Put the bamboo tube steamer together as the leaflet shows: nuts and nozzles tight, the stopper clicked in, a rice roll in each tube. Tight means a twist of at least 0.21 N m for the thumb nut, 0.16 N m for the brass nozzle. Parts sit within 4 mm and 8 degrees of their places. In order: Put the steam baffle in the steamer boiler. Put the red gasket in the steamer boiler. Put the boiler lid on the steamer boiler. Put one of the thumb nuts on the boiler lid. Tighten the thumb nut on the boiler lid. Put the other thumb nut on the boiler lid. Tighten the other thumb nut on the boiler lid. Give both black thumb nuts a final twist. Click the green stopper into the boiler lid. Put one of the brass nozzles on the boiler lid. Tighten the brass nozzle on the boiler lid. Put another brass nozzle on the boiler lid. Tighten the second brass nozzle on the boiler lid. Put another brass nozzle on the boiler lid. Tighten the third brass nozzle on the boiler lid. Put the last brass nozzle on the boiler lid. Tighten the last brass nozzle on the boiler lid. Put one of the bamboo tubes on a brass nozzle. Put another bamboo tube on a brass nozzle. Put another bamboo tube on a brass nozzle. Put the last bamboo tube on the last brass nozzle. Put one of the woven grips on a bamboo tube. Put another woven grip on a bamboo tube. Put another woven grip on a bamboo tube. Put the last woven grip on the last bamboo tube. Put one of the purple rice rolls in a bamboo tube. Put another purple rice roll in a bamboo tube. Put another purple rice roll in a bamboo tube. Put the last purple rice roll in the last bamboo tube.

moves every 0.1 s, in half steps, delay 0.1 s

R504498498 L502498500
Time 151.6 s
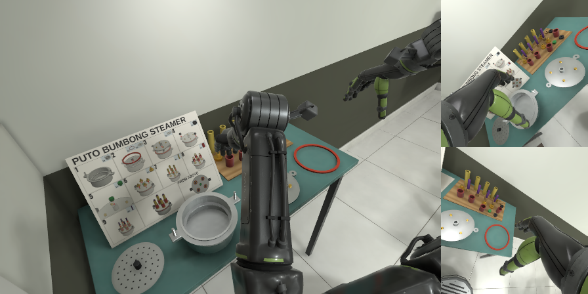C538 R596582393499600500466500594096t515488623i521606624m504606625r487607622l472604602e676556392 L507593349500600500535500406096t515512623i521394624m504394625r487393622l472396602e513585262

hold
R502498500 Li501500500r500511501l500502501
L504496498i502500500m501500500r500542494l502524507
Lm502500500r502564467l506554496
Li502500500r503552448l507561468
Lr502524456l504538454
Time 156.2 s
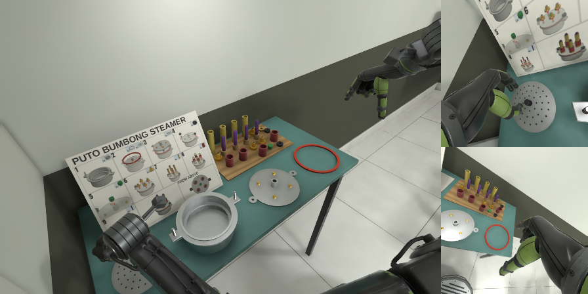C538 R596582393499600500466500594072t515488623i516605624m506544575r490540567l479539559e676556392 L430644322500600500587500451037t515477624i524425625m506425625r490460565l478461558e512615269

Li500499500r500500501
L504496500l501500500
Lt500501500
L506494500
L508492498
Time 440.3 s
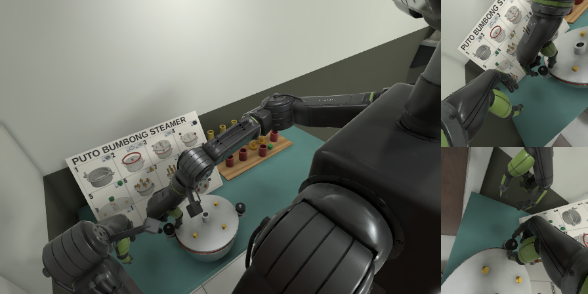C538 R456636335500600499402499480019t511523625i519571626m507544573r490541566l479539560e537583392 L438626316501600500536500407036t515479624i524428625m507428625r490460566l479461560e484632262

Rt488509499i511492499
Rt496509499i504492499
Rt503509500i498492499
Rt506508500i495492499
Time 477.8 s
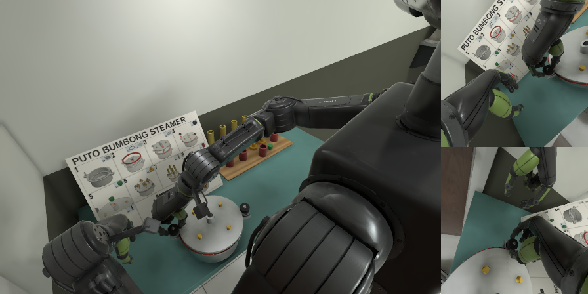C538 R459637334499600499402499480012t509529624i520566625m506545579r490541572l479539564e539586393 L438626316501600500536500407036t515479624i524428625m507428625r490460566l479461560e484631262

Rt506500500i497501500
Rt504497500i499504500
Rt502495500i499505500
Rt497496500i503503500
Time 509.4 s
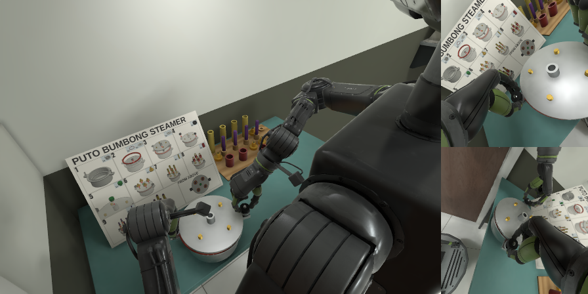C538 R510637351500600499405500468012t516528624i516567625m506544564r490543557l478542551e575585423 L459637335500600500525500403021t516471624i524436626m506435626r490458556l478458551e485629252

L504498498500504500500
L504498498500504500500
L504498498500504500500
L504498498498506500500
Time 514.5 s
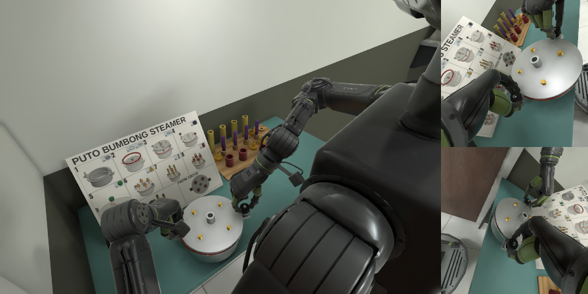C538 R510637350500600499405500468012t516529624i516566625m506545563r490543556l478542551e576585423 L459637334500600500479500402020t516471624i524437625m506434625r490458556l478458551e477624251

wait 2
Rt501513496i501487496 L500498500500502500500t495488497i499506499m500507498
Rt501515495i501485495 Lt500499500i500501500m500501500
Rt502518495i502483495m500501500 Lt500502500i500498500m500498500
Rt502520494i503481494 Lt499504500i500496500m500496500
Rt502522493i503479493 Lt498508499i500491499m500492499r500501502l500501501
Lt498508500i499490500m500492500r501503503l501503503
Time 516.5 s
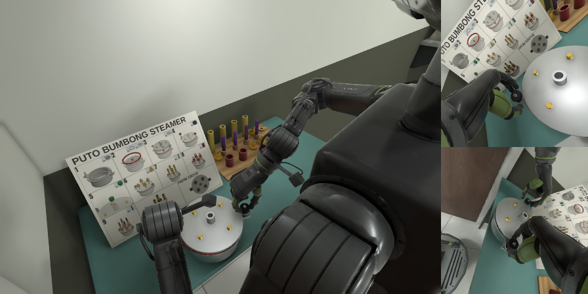C538 R510637350500600499405500468011t516530624i516565625m506545563r490543556l478542551e575585423 L459638334500600501547501411038t515480624i524427625m506427626r490460566l479461560e489632253

Lt500489500i500511500m500512500
hold
Lt500489500i500511500m500508500
Lt500501500i500502500m500503499
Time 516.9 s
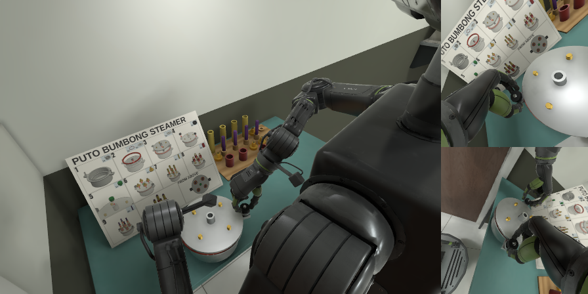C538 R510637350500600499405500468011t516529624i516565625m506545563r490543556l478542551e575585423 L459637334500600501546501411025t515473624i524433626m506433627r490460566l479461560e489632253

Lt501491497i499505498m500507497r500500499l500500499
Lt502481494i498510497m500511495r500500497l500500497
Lt502475491i498514495m500514493l501500497
Lr500500497
Lt502476492i498514496m499515494r500500497l501499498
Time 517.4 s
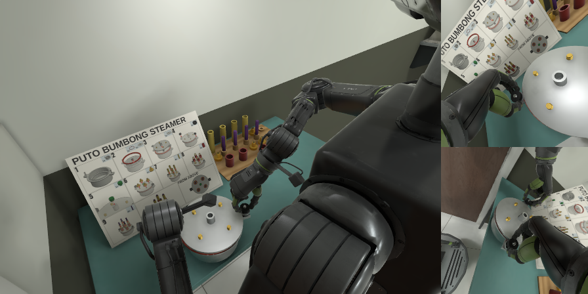C538 R510637350500600499405500468011t516529624i516565625m506545563r490543556l478542551e575585423 L459637334500600501546501411022t515471624i524434626m506434626r490460563l479461557e489632253

Ll500500498
Lr500500497l500500498
Lr500499497l500500498
hold
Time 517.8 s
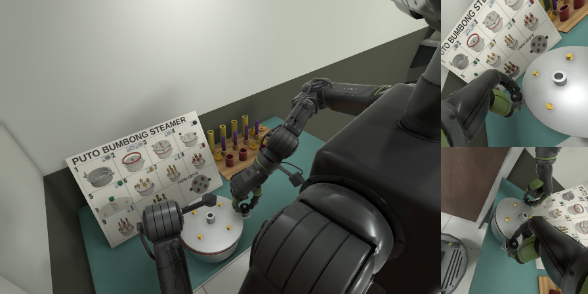C538 R510637350500600499405500468011t516529624i516565625m506545563r490543556l478542551e575585423 L459637334500600501546501411022t515471624i525435626m506434626r490460560l479461554e489632253

Rt501511497i501490497 Lt503476491r500499498l500499498
Rt500501500i500499500
Rt500498500i500502500
Rt500496500i500504500 Li497514495r500499499l500499499
Rt500493500i500505500m500499503r500499502l500499501
Rt499493500i499506500m500499506r500500504l500500503
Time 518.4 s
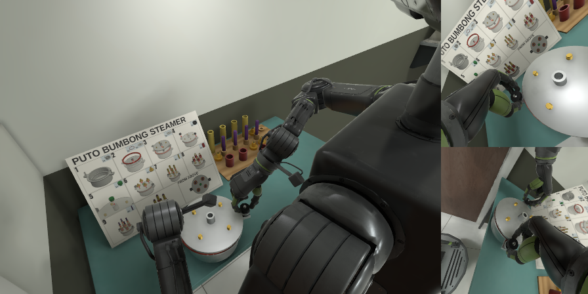C538 R510637351500600499405500468015t516527624i516568625m506545563r490543556l478542551e575585423 L459638334500600501546501411021t515471624i524435626m506434626r490459557l479459552e489632253

Rt499496500i499503500r500499505l500499503 Lr499499499l500499499
R504498498m500500506r500499503l501498506
R504500498500502500500i500499500m500500505r500497504
R502502500500508500500m500499505r500498503l500500503
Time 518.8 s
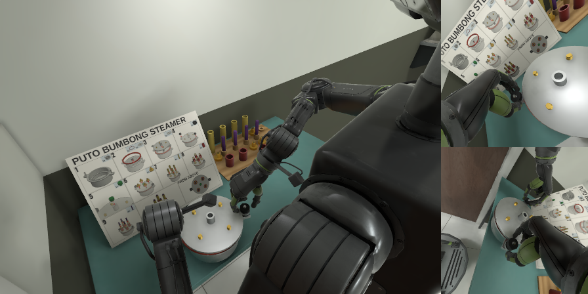C538 R510637351500600499405500468023t515521624i515573625m506544569r490542561l478540555e576586423 L459638335500600501546501411022t515471624i524435625m506435626r490458556l478458551e489632253

R500500502500508500500r500499503l500500502
R502498500r500500502
Rr500500502
Rl501500501
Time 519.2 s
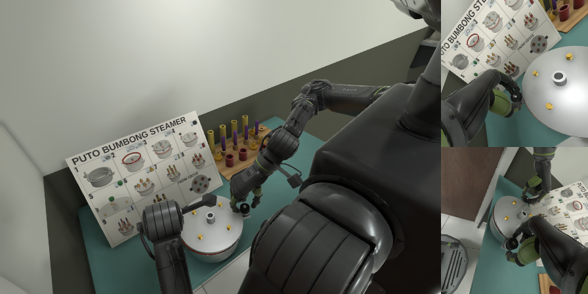C538 R510638351500600499404500472022t515521624i515572625m506543574r490540565l478539559e575587422 L459638334500600501546501411022t515471624i524435625m506435626r490458556l478458551e489632253

Rt500512500i500489500
hold
Rt500512500i500489500
Rt501505498i501494498
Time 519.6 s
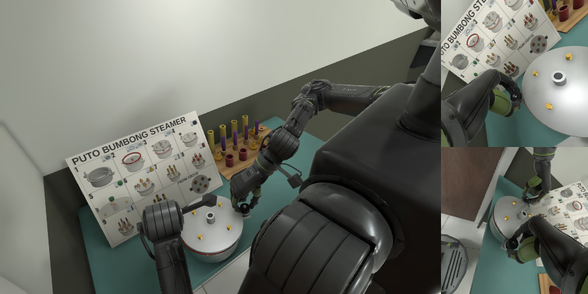C538 R510638351500600499404500472011t515529625i515566626m506543574r490540566l479539560e575587422 L459638334500600501546501411015t516467623i523438624m506437625r489458556l478458551e489632253

Rt502514495i503485495m500500497r500501498l500500498 Lt500480493m500513495r500499500
Rt502521492i504477491r500500497
Ri504477492m500500497r500500497l501500497
R502498498m500500497r500500497 Lt499481493i499509497
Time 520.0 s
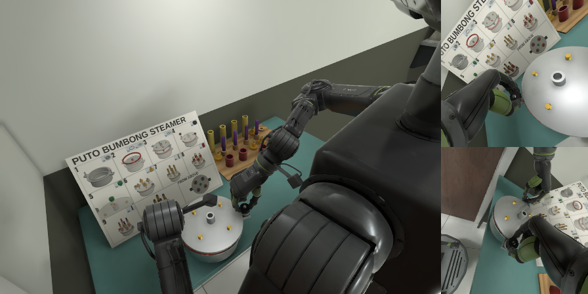C538 R510638351500600499404500472006t516533623i515564625m506543571r490540564l479539558e575587422 L460638335500600501546501411012t518466623i523440624m506437625r489457556l478458551e489632253

Rm500500497r500500497l501500497
Rm500500497r500500497 Lt499483494i499508498
Rm500500497r500501497l500500498
Rm500500497r500501497l500500498 Lt498484494i498507498
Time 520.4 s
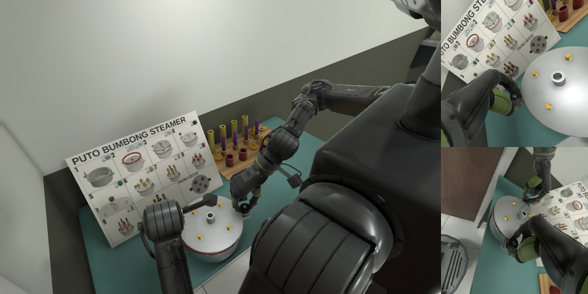C538 R510638351500600499404500473006t516532624i516563625m506543568r490540560l480539555e575587422 L460638335500600501546501411012t518466623i524440624m506437625r489457556l478458551e489632253

Lm500512495
R504498498500504500500m500500497r500501498l500501498 Lt498486495i499506498m500511495
R504498498500508500500
R504498498500510500500 Lt497487495i499505498
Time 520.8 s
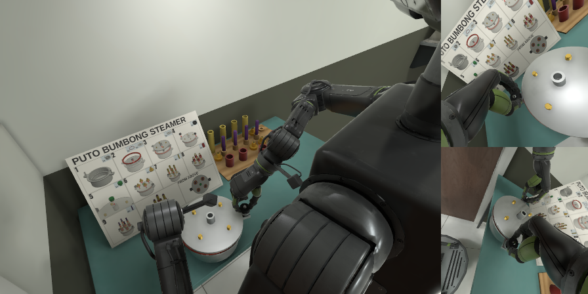C538 R510638351500600499403500475006t515533624i516564625m506543564r490542557l479540553e575587422 L460637335500600501546501411012t518466623i524440624m506437625r489457556l478458551e489632253

R504498500500512500500t502519493m500501499r500501499l499501499
R502498500500512500500
R502498500500512500500 Lt497485495i499506498
R504498500500512500500 Lt498484494m500512495
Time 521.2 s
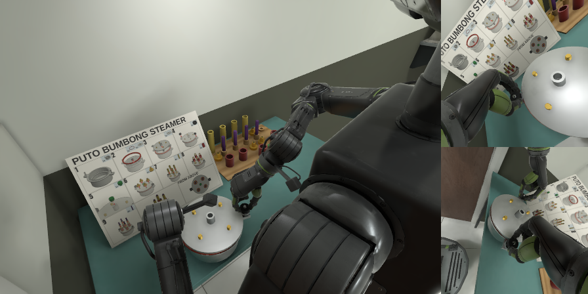C538 R510638351500600499401500483006t515533623i516564625m506544563r490543556l478541551e575589421 L460638335500600501546501411012t518466623i524440624m506437625r489457556l478458551e489632253

R504498500500512500500 Lt498483494i499507498m500513495
R502498500502512500500e492502496
R502498500502512500500t505518493m500501500l500501499
R502498500500512500500
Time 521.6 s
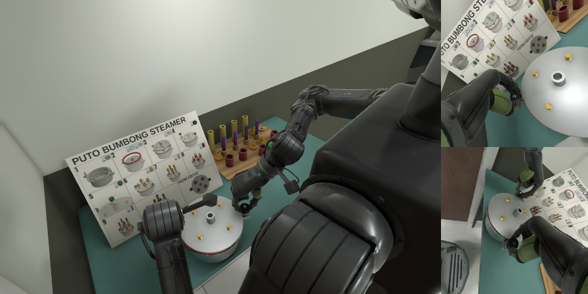C538 R510638351500600499400500492006t514533623i517564625m506544563r490543556l478541551e573590420 L460637335500600501546501411012t518466623i524441624m506437626r489457556l478458551e489632253

R502498500500512500500 Lt497485494i498505498m499512494
R504498500500512500500 Lt497486495
R504498500500512500500 Lt497487496m499512495
R502498500500514500500 Lt497486495
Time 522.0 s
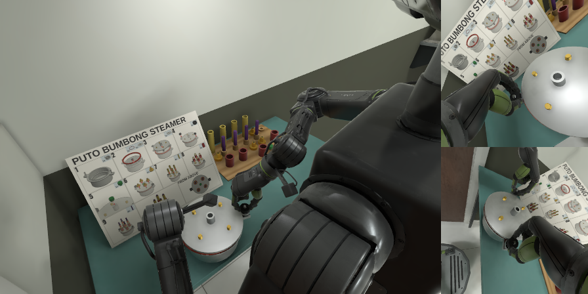C538 R510638351500600498400500500006t514533623i517564625m506545563r490543556l478542550e572592419 L460638335500600501546501411012t518466623i523440624m506437625r489457556l478458551e489632253

R502500500502514500500t506518494 Lt497485495
R502500500502512500500
R504498500500512500500t503520493 L498498496t500484494i499508498
R504498500500512500500 Lm500513495
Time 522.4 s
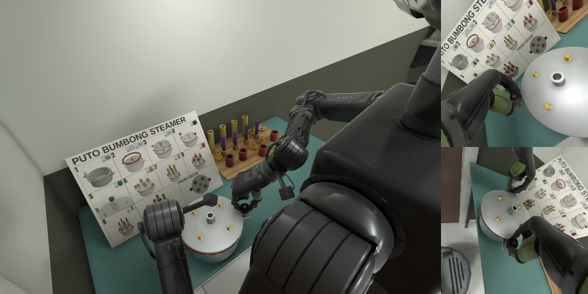C538 R510638351499600499400500509007t515533623i517564625m506545563r490543556l478542550e571594417 L460637335500600501546501411012t518466623i523440624m505437625r490457556l478458551e489632253

R502498498500512500500 Lt499484494
R502498500500512500500 Lt498485495
R502498500500514500500 Lt498486495i498507498m500512496
R502498500502514500500e486500493 L498498496498498500500
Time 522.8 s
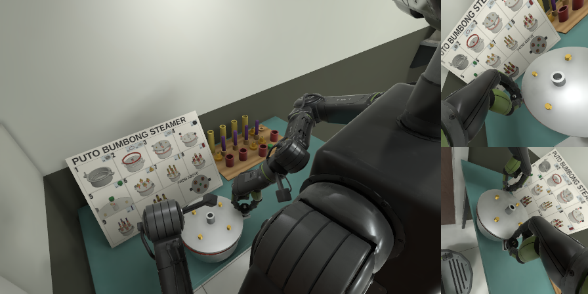C538 R510638351499600498402499518007t512533623i517564625m506545563r490543556l478542550e569596416 L460637335500600501546501411012t518466623i524441625m505437626r489457556l478458551e489632253

R502498500502512500500 Lt498488496i499506498m500511496
R502498502500510500500
Lt498489497
Lt498490497i498505498m500510496
